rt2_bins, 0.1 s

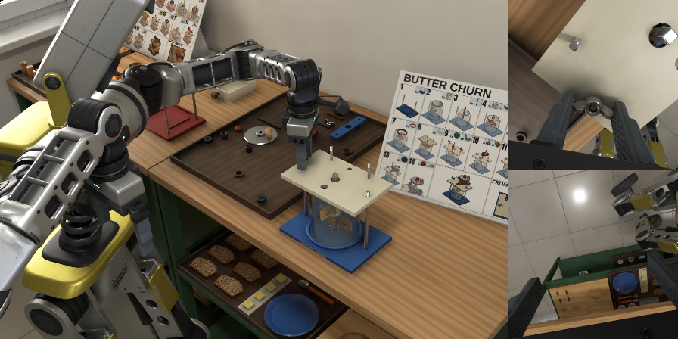R 249 -198 332, 0 0 -100, -91 41 0, 110. L 407 281 183, 0 0 -100, 7 -100 0, 39. Base. Camera 756 -806 970, -33 75 -58, 93 35 -7

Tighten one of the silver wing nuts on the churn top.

0 128 128 128 128 128 128 0 128 128 128 128 128 127 170 128 128 128
